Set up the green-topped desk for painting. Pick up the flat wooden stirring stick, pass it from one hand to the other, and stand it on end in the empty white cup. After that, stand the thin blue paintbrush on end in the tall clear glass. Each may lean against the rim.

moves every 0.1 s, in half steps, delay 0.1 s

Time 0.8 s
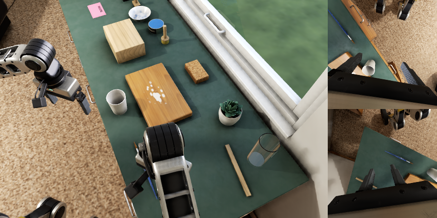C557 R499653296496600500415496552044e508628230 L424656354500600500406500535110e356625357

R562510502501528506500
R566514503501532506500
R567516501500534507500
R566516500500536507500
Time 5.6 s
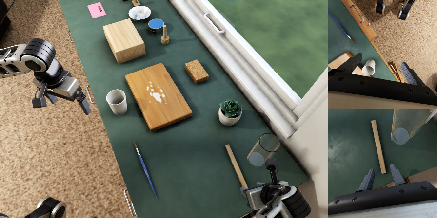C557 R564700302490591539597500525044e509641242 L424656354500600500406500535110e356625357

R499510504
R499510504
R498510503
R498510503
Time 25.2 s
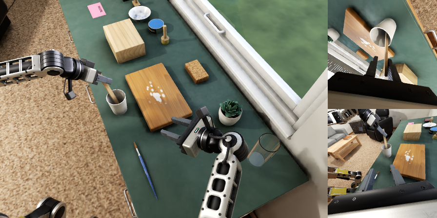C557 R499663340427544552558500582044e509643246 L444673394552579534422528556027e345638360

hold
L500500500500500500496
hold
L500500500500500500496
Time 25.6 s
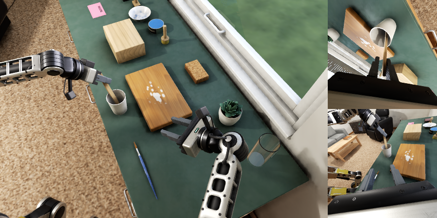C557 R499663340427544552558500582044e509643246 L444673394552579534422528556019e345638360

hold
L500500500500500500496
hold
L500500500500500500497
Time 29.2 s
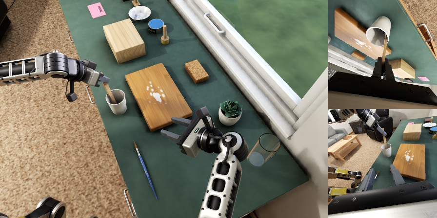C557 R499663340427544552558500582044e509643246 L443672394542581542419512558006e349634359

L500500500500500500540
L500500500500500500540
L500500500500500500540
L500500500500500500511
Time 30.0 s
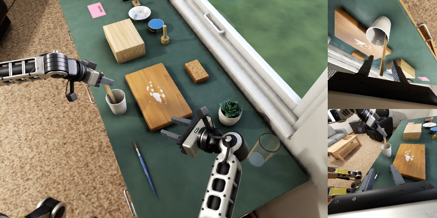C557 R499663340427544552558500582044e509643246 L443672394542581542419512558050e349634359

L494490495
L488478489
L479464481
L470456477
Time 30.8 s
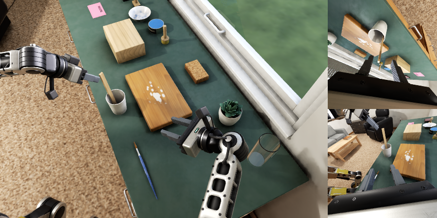C557 R499663340427544552558500582044e509643246 L432657386542580542419512558050e338628361

L455464480
L453466482
L449470484e456482499
L448474486e450482497
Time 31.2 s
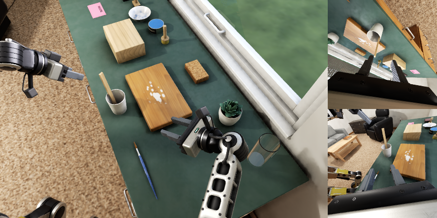C557 R499663340427544552558500582044e509643246 L423650383542580542419512558050e331626361

L457480490
L472490494
L487496497
L496498499
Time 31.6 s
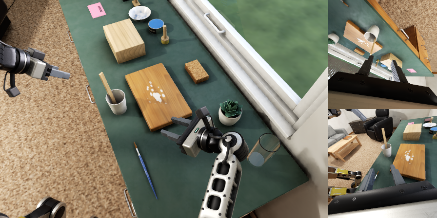C557 R499663340427544552558500582044e509643246 L414647381542581542419512558050e322623361

hold
hold
R497502500497502498491
R493506500494502495500
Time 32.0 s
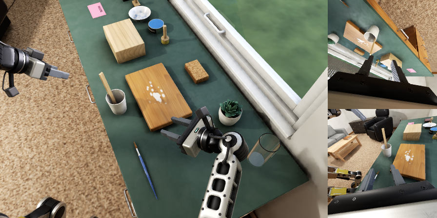C557 R499663340427544552558501581041e509643246 L414647381542581542419512558050e322623361

R488508499489504492500
R486512499487506487500
R480514500484508485500
R476518499479508484500
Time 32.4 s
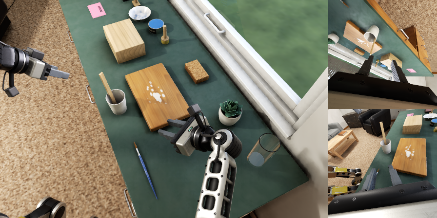C557 R495665340434556550562504578035e509641244 L414647381542581542419512558050e322623361

R473522499476508482500
R471524498476510479500
R470526497476510479500
R471526495476510479500
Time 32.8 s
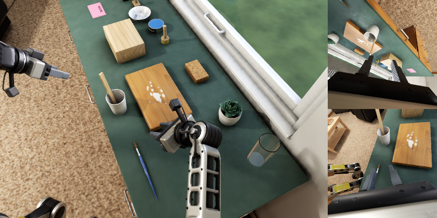C557 R489671339447573542568508573035e509639245 L414647381542581542419512558050e322623361

R472528497475510481500
R472528497475510481500
R472528494476508479500
R472530494476508479500
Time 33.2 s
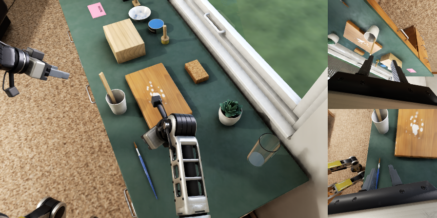C557 R483676338460586532574510566035e509640249 L414647381542581542419512558050e322623361

R475530493475510481500
R476530495475510481500
R479530494476510479500
R479530494476510479500
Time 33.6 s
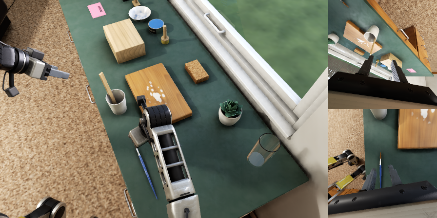C557 R477684337478597514581510558035e508642260 L414647381542581542419512558050e322623361

R480532493476510479500
R483532492476510479500
R488532493476510479500
R489532494475510481500
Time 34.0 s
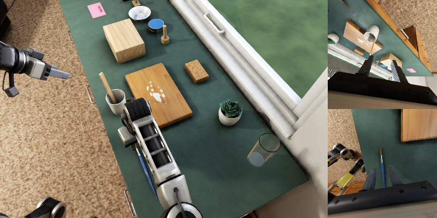C557 R474690335492600499586507550035e506644268 L414647381542581542419512558050e322623361

R492530494475508481500
R494528495479508481500e482496544
R496524495482508484500e487488533
R499518494484506488500e489486527
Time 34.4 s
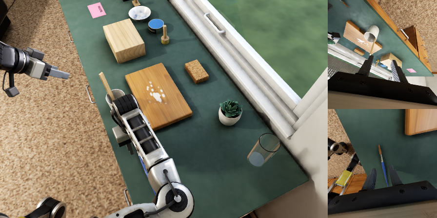C557 R472696334506598482590503543035e501645279 L414647381542581542419512558050e322623361

R501514496489504492500e493488520
R501510498492502494500e493492515
R500506500495502496500e496496509
R500502500e499494504 L500500500
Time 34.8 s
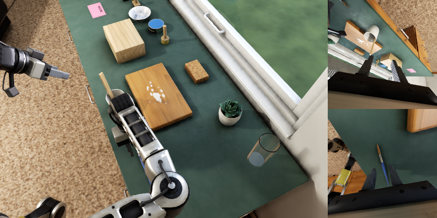C557 R472699334511596473591501541035e499643284 L414647381542581542419512558050e322623361

Re501498498
hold
hold
hold
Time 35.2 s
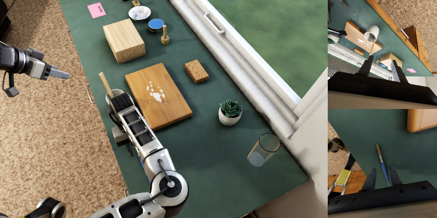C557 R472699334511596473592500540035e499642285 L414647380542581542419512558050e322623361

R500504500
R500510500
R500512500
R500512500
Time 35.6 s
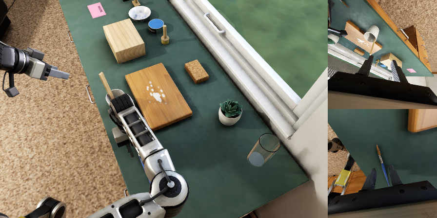C557 R473701334511596473592500540035e499643284 L414647381542581542419512558050e322623361

R500512500
R500512500
R500512500
R501510498
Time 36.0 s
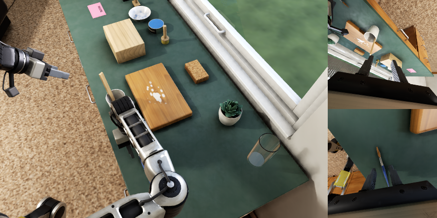C557 R473704334511596473592500540035e499644284 L414647381542581542419512558050e322623361

R501510498
R501512498
R500512500
R500510500
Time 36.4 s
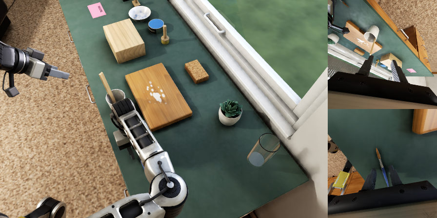C557 R473706333511596473592500540035e499645284 L414647381542581542419512558050e322623361

R500510500
R502510501
R502508501
hold
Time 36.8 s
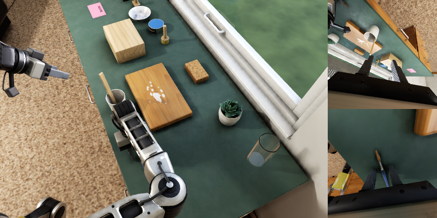C557 R473708333511596473592500540035e498646284 L414647381542581542419512558050e322623361

hold
R500498500500500500465
hold
hold
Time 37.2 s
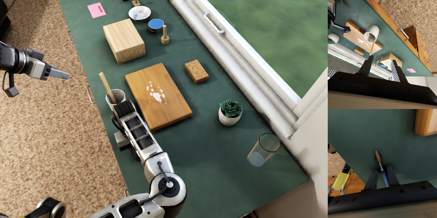C557 R473708333511596473592501540011e498646284 L414647381542581542419512558050e322623361

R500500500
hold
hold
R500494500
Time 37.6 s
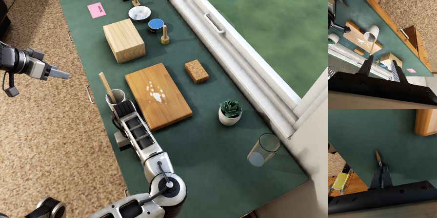C557 R473708333511596473592500540007e498646284 L414647381542581542419512558050e322623361

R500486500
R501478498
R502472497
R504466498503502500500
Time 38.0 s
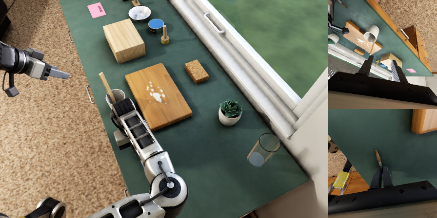C557 R473705333512596473592500540007e499645284 L414647381542581542419512558050e322623361

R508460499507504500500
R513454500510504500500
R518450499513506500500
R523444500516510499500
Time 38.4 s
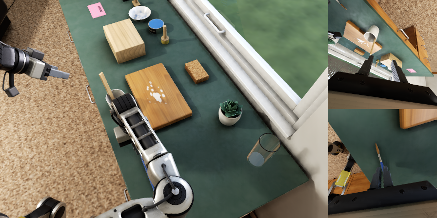C557 R476694333511597480593497537007e502640279 L414647381542581542419512558050e322623361

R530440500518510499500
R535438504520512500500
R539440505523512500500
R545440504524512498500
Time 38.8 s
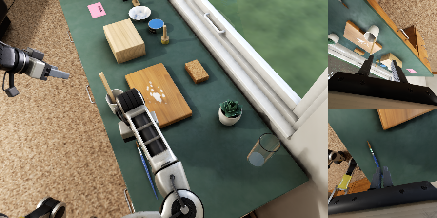C557 R482682333510599493596493529000e505635273 L414647381542581542419512558050e322623361

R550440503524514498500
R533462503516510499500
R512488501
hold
